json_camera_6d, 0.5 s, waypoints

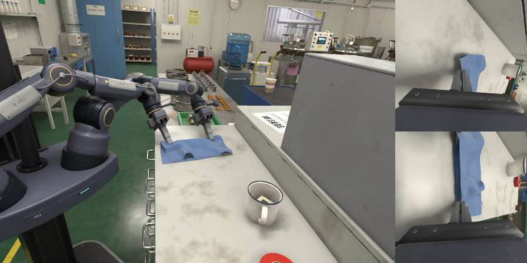R -113 41 890, 44 89 -10, 32 -26 -91, 3. L 56 26 950, 32 94 -15, 33 -26 -91, 2. Camera 456, 6 -90 -43
{"right": {"position": [-0.113, 0.041, 0.890], "rotation": [0.839, -0.371, 0.398, 0.320, -0.255, -0.913], "gripper": 0.003}, "left": {"position": [0.056, 0.026, 0.950], "rotation": [0.890, -0.241, 0.387, 0.326, -0.255, -0.910], "gripper": 0.002}}

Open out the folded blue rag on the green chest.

{"right": {"position": [-0.113, 0.042, 0.890], "rotation": [0.839, -0.370, 0.398, 0.321, -0.253, -0.913], "gripper": 0.006}, "left": {"position": [0.058, 0.026, 0.949], "rotation": [0.890, -0.241, 0.387, 0.327, -0.255, -0.910], "gripper": 0.000}}
